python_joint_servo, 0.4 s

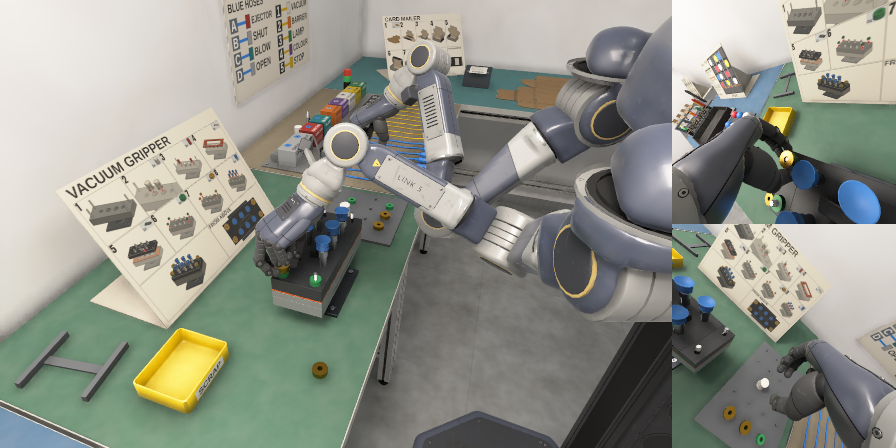R joints -21 50 44 111 -14 -115 -43, 490 -248 993, 1 0 -100, 98 21 1, 32, tips 15 23 124, 24 70 125, 7 70 126, -10 40 66, -21 39 60. L joints -67 58 60 90 -79 -86 39, 515 95 934, 0 0 -100, -64 -76 0, 18, tips 14 -29 124, 23 -63 125, 6 -62 126, -10 -42 57, -22 -42 51. Torso joints 554. Base. Camera 210 572 1411, 32 -75 -57, -92 -40 0
right.servo_j([-0.368, 0.873, 0.776, 1.930, -0.253, -2.011, -0.759])
right.gripper.move(0.032)
right.move_thumb(0.015, 0.023, 0.124)
right.move_index(0.024, 0.070, 0.125)
right.move_middle(0.007, 0.070, 0.126)
right.move_ring(-0.010, 0.040, 0.066)
right.move_little(-0.021, 0.039, 0.060)
left.servo_j([-1.164, 1.006, 1.047, 1.563, -1.371, -1.507, 0.687])
left.gripper.move(0.018)
left.move_thumb(0.014, -0.029, 0.124)
left.move_index(0.023, -0.063, 0.125)
left.move_middle(0.006, -0.062, 0.126)
left.move_ring(-0.010, -0.042, 0.057)
left.move_little(-0.022, -0.042, 0.051)
torso.move(0.554)
base.move(0.000, 0.000, 0.000)

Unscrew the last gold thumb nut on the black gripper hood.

right.move_thumb(0.015, 0.024, 0.124)
right.move_middle(0.007, 0.071, 0.126)
right.move_ring(-0.010, 0.040, 0.065)
left.servo_j([-1.161, 1.008, 1.045, 1.558, -1.371, -1.508, 0.686])
left.gripper.move(0.022)
left.move_thumb(0.015, -0.027, 0.125)
left.move_index(0.023, -0.066, 0.126)
left.move_middle(0.006, -0.065, 0.126)
left.move_ring(-0.010, -0.042, 0.056)
left.move_little(-0.021, -0.042, 0.051)
